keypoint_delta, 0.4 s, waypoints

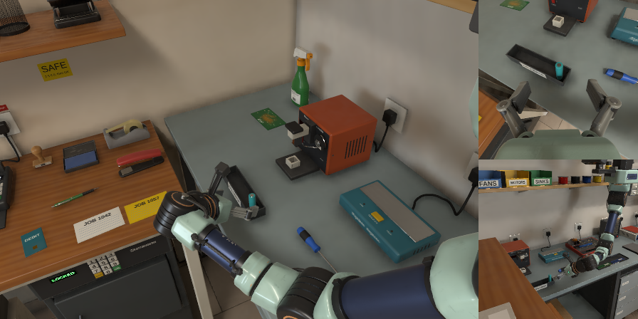R -47 651 627, 48 57 66, 81 0 -59, 96. Base. Camera 742, -4 63 77, 100 7 0

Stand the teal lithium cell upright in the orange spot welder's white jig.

R500504500500501501500501500 B500500500
